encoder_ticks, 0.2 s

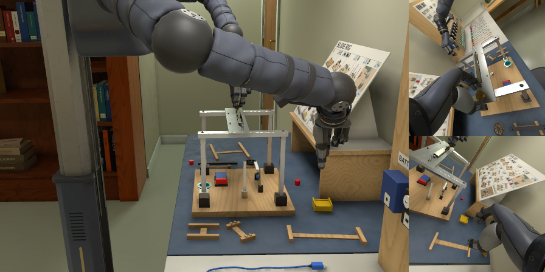R joints 51 57 -72 81 117 -48 -72, 529 -263 1033, 4 13 -99, 31 94 14, 44, tips 15 18 124, 24 76 125, 6 76 125, -10 40 66, -21 39 60. L joints 91 52 -124 125 71 -26 -1, 367 106 1085, -1 0 -100, -21 98 0, 31, tips 15 -23 125, 24 -70 125, 6 -70 125, -10 -40 66, -22 -39 59. Torso joints 935. Base. Camera 251 -1112 1362, 1 95 -30, 100 -2 -2
2631,2693,1223,2966,3379,1504,1225,44,15,18,124,24,76,125,6,76,125,-10,40,66,-21,39,60,3085,2639,633,3474,2852,1754,2041,31,15,-23,125,24,-70,125,6,-70,125,-10,-40,66,-22,-39,59,935,0,0,2048

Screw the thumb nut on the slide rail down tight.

2631,2693,1223,2965,3380,1503,1224,44,15,17,124,24,76,125,6,76,125,-10,40,66,-21,39,60,2933,2689,787,3534,2572,1619,2378,32,15,-23,125,24,-69,125,6,-70,125,-10,-40,66,-22,-39,59,935,0,0,2048
